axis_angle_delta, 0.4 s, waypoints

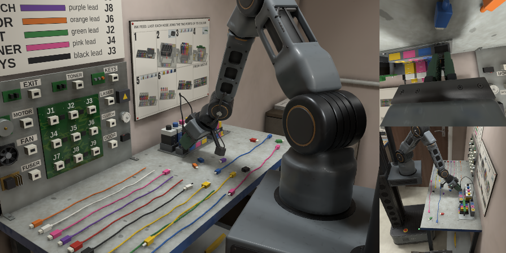R 478 -257 897, 64 -11 -76, 17 99 0, 11. Base. Camera 4 690 1301, 42 -85 -32, -90 -44 0

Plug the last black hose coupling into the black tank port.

position: 0.0 0.1 -1.5; rotation: 0.08 0.96 -0.27 0.2; gripper: 0.0
base: 0.0 0.0 0.0
